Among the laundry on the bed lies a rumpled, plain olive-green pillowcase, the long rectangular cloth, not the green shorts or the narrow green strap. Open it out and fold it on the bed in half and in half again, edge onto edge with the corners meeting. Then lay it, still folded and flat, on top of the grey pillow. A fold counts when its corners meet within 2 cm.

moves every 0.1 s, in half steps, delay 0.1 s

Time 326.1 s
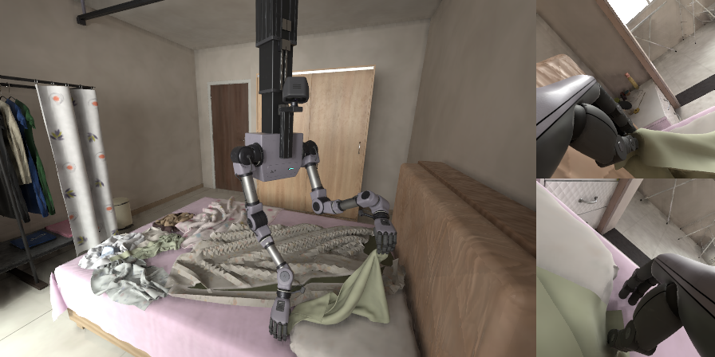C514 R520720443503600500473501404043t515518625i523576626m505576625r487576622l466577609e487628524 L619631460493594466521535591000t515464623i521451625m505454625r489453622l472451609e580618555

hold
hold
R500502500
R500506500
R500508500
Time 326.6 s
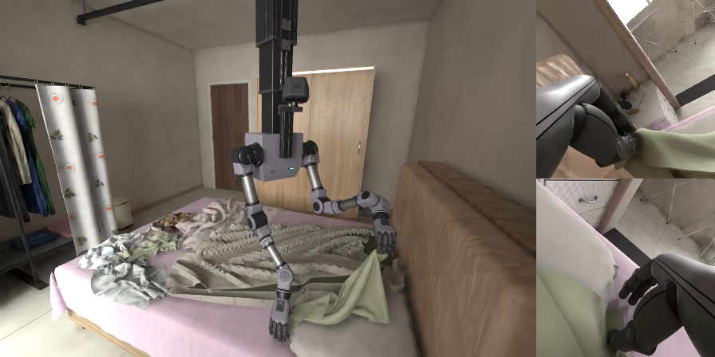C514 R520720443503600500473501404043t515518625i523576626m505576625r487576622l466577609e487628524 L619631460493594466521535591000t515464623i521451625m505454625r489453622l472451609e580618555

R502508500
R502508500
R500508502
hold
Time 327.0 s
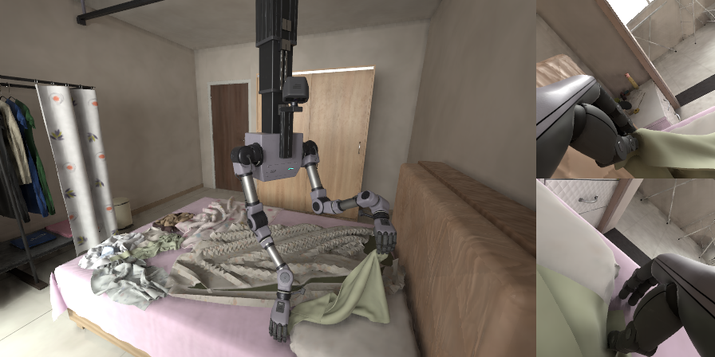C514 R520721443503600500473501404044t514516624i523575625m505575625r487576622l466577609e488627523 L619631460493594466521535591000t515464623i521451625m505454625r489453622l472451609e580618555

R500506504
Rt502502500
R500504504m500502501
Rt502503500
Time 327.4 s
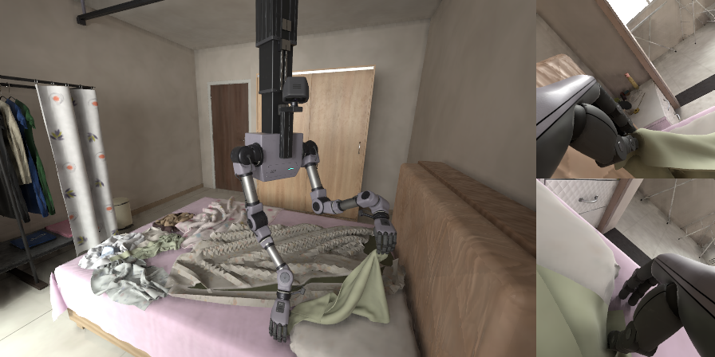C514 R520721443503600500473501404044t514517624i523576626m505575625r487576622l466577609e488627523 L619631460493594466521535591000t515464623i521451625m505454625r489453622l472451609e580618555

hold
hold
hold
hold
hold
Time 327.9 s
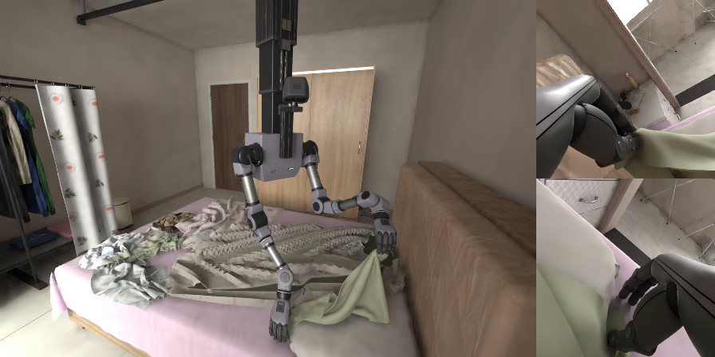C514 R520721443503600500473501404043t515518624i523576626m505576625r487576622l466577609e488627523 L619631460493594466521535591000t515464623i521451625m505454625r489453622l472451609e580618555

Rt501503500i500498500m500499501r500498500l500499500
Rt500506500i499494500m500495500r500495500l501496500
Rr500495500l501496500
Rt500505500i499494500m500495500r500495500l501496500
Rt500505500i499494500m500495500r500495500l501495500
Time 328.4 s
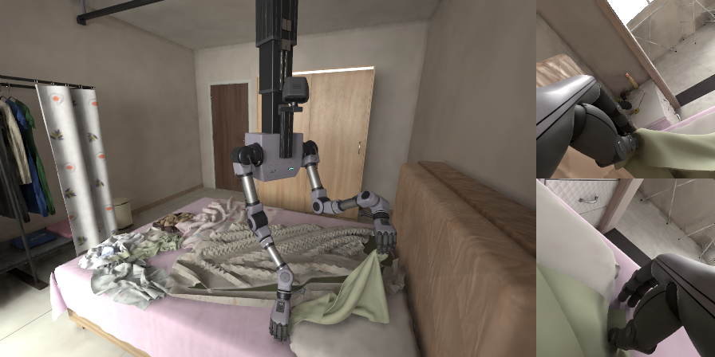C514 R520721443503600500473501404036t514520625i523570626m505572625r487571622l466573609e488627523 L619631460493594466521535591000t515464623i521451625m505454625r489453622l472451609e580618555

Rt501505500i499494500m500495500r500495500l501495500
Rt501506500i499494500m500495500r500495500l501495500
Rt501502500i499494500m500495500r500495500l501495500
Ri499494499m500495500r500495500l501495500
